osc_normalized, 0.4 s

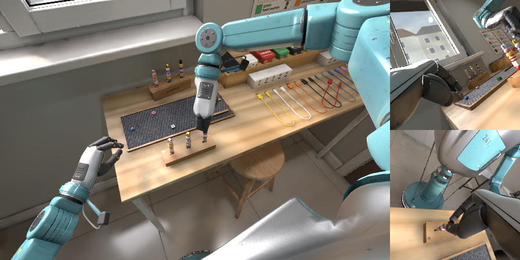R 438 -225 101, -1 -1 -100, -71 71 1, 0, tips 15 35 124, 16 57 126, 6 44 69. L 519 21 55, 50 -64 -59, -54 30 -79, 2, tips 15 -38 124, 21 -55 125, 4 -56 125. Base. Camera 165 -36 526, 52 -29 -80, -49 -87 0

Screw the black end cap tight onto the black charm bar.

[0.000, 0.001, 0.001, -0.007, 0.000, -0.446, 1.00, 0.000, 0.000, 0.000, 0.000, 0.000, 0.000, 0.001, 0.001, -0.023, 0.000, 0.000, 0.000, 0.000, 0.000, 0.000, 0.95, 0.000, 0.000, 0.000, 0.000, 0.000, 0.000, 0.000, 0.000, 0.000, 0.000, 0.000, 0.000]
